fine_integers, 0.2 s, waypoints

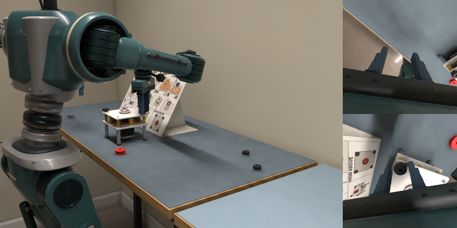R 405 46 124, 0 0 -100, -91 -41 0, 35. L 296 374 163, 0 0 -100, 34 -94 0, 50. Base. Camera -480 -1050 455, 67 71 -24, 73 -69 0
40537,4564,12421,-26357,17002,-2,3504,29612,37425,16252,30919,5440,42,5017,0,0,0

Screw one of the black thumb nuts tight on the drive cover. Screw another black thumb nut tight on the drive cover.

40539,4562,12421,-29460,10766,16,3504,29608,37428,16241,30918,5441,41,5017,-12,12,-2
